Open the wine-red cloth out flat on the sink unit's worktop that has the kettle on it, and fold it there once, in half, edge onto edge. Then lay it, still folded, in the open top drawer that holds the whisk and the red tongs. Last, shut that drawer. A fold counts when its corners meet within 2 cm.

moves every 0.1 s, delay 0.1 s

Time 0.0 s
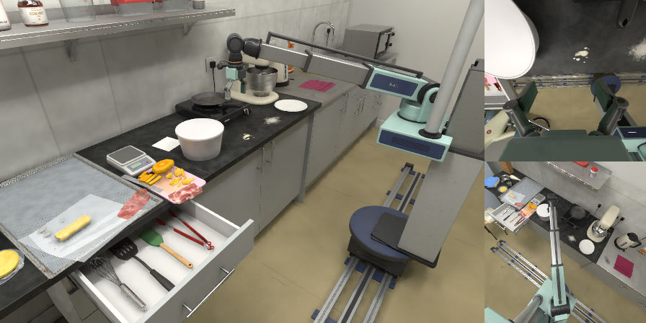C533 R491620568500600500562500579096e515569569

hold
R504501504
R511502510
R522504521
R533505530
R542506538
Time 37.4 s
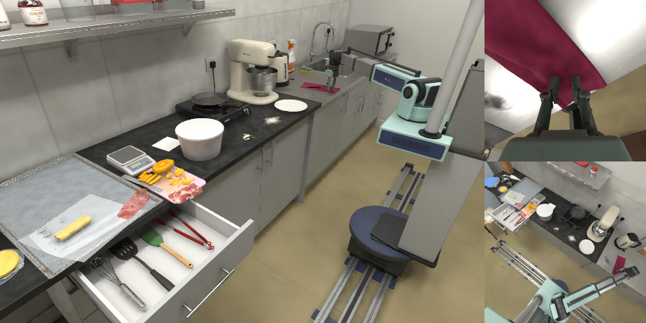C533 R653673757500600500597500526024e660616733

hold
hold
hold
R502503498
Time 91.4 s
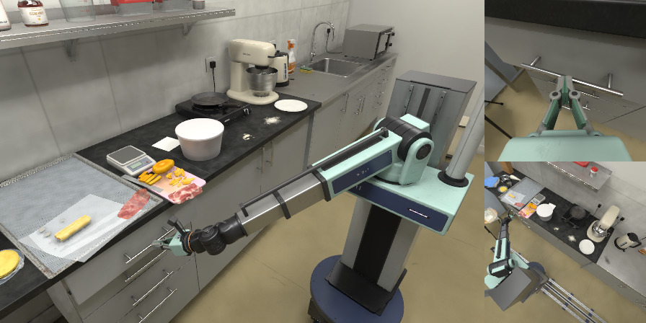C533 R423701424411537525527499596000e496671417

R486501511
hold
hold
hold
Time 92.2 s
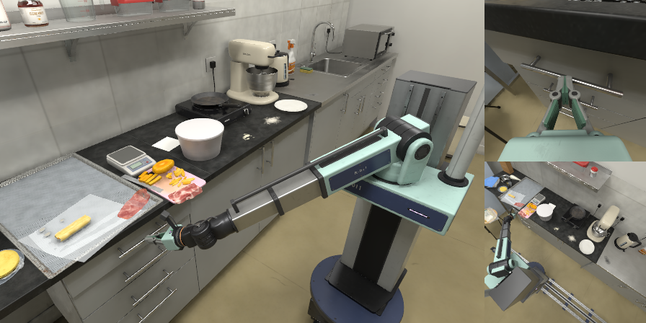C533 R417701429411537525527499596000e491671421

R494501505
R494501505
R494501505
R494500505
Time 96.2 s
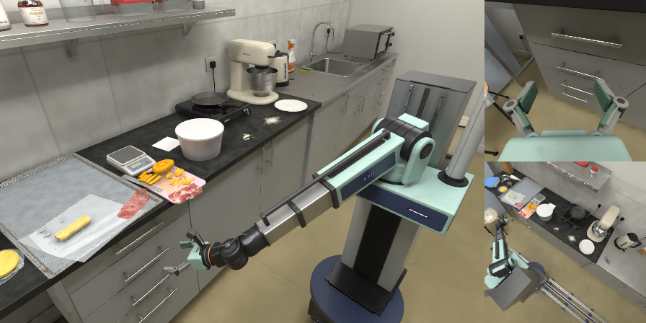C533 R442701410411537525527499596096e514670405

hold
hold
hold
hold
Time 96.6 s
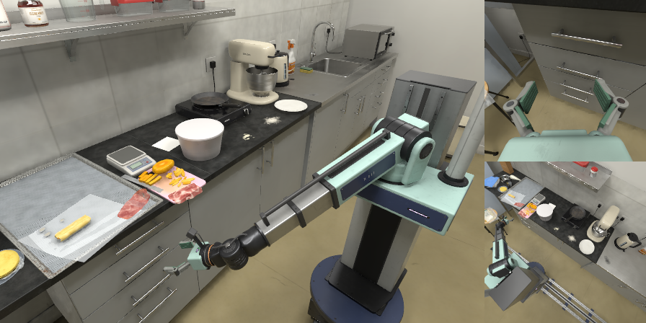C533 R442701410411537525527499596096e514670405

done
